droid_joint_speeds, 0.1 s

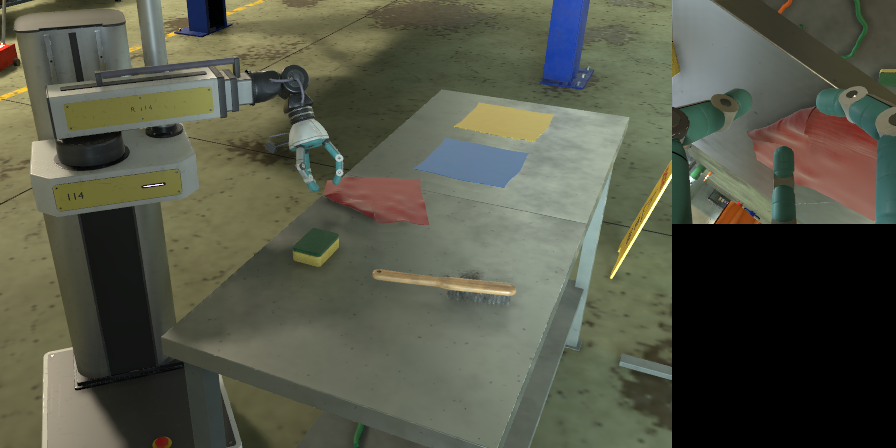R joints -93 10 19 -34 -86 -37, 163 495 49, 55 10 -83, -57 77 -28, 54, tips 0 -35 147, 30 18 146, -30 17 147. Torso joints 623. Camera 1637 34 792, -83 28 -48, 32 95 0

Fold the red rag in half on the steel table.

[0.00, 0.000, 0.000, 0.00, 0.00, 0.00, 0.62, 0.000, 0.000, 0.000, 0.000, 0.000, 0.000, 0.000, 0.000, 0.000, 0.106]
